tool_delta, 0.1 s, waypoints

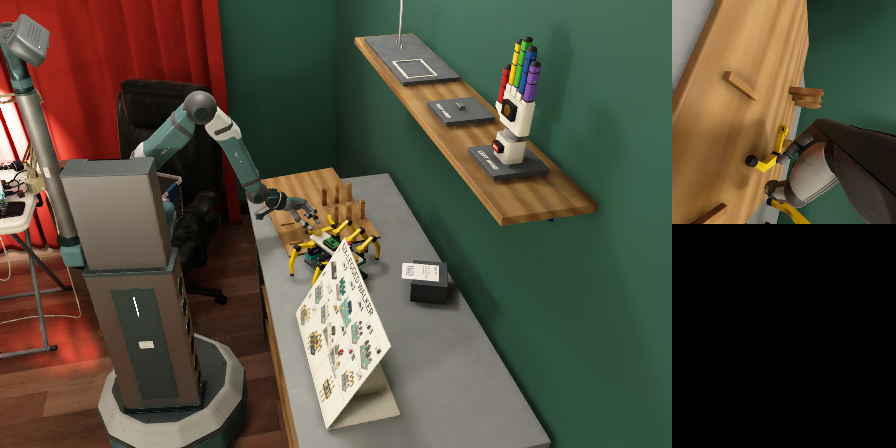R -77 1206 1693, 66 64 -38, 50 0 87, 16, tips 15 25 124, 16 68 126, 6 43 74. Base. Camera 1258, 0 58 81, 100 0 0

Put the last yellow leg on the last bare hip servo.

R519500518500500500501t500501500i500500500m500500500 B500500500
